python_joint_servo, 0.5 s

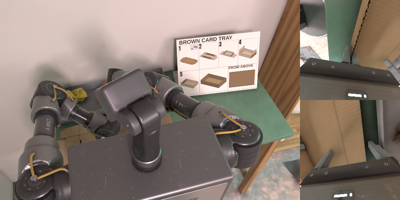R joints 77 -20 -143 29 -47 52 -108, 554 33 41, -28 17 -94, 96 -3 -29, 108. L joints 79 3 -127 123 -62 -42 114, 335 73 43, 20 -11 -97, 98 -1 20, 2. Torso joints 875. Base. Camera -244 54 1203, 59 -13 -79, -25 -97 -2
right.servo_j([1.349, -0.352, -2.490, 0.502, -0.822, 0.902, -1.883])
right.gripper.move(0.108)
left.servo_j([1.384, 0.058, -2.213, 2.144, -1.079, -0.733, 1.997])
left.gripper.move(0.002)
torso.move(0.875)
base.move(0.000, 0.000, 0.000)

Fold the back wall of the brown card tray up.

right.servo_j([1.354, -0.351, -2.486, 0.506, -0.826, 0.901, -1.884])
left.servo_j([1.393, 0.162, -2.200, 2.211, -0.960, -0.792, 1.877])
left.gripper.move(0.000)
torso.move(0.873)
